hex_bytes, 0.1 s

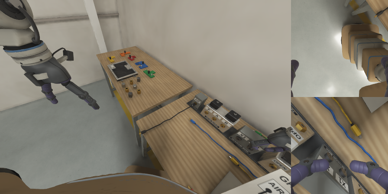R 506 475 125, 0 100 0, -99 0 15, 28, tips 0 -23 130, 0 22 131. L -234 243 202, 0 100 0, 99 0 -15, 126, tips 0 75 146, 0 -74 147. Base. Camera 1451, 0 73 68, 100 0 0

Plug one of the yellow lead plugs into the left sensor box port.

8448648327FB80471EC608008008008008008008067FB803800800800000800800800800800800800800800
